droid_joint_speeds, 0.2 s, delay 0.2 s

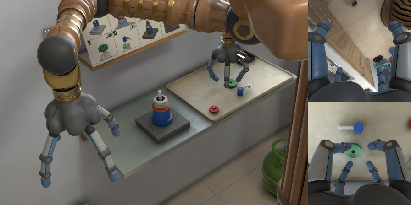R joints 11 72 -105 87 73 -74 12, 613 99 53, 0 0 -100, 38 93 0, 72, tips 0 -46 179, 46 0 179, 0 46 179, -46 0 178. L joints 51 92 81 118 -96 -97 -46, -64 728 401, 0 0 -100, 57 -82 0, 195, tips 0 110 179, 110 0 179, 0 -110 179, -110 0 179. Torso joints 406. Camera -844 660 1107, 79 -12 -60, -21 -97 -8

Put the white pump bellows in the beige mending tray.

[-0.33, 0.06, 0.14, -0.01, 0.06, -0.13, 0.26, 0.63, 0.000, 0.000, 0.000, 0.000, 0.000, 0.000, 0.000, 0.000, 0.000, 0.000, 0.000, 0.000, 0.00, -0.01, 0.01, 0.01, 0.01, 0.01, -0.01, 0.00, 0.000, 0.000, 0.000, 0.000, 0.000, 0.000, 0.000, 0.000, 0.000, 0.000, 0.000, 0.000, 0.007]
